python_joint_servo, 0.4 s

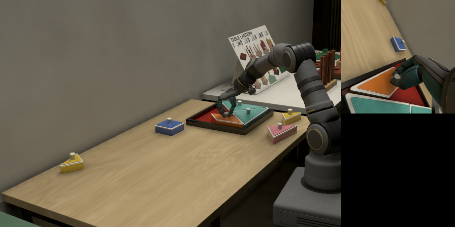R joints 35 27 -11 88 50 50 -89, 494 -274 861, 7 -7 -100, 96 28 4, 7, tips 13 29 104, 18 49 105, 4 49 105. Torso joints 404. Base. Camera -189 1501 1497, 44 -84 -31, -89 -45 -4
arm.servo_j([0.605, 0.468, -0.191, 1.543, 0.865, 0.877, -1.551])
arm.gripper.move(0.007)
arm.move_thumb(0.013, 0.029, 0.104)
arm.move_index(0.018, 0.049, 0.105)
arm.move_middle(0.004, 0.049, 0.105)
torso.move(0.404)
base.move(0.000, 0.000, 0.000)

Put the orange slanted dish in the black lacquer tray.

arm.servo_j([0.614, 0.469, -0.187, 1.552, 0.878, 0.877, -1.566])
arm.gripper.move(0.000)
arm.move_thumb(0.013, 0.037, 0.101)
arm.move_index(0.017, 0.044, 0.104)
arm.move_middle(0.004, 0.045, 0.103)
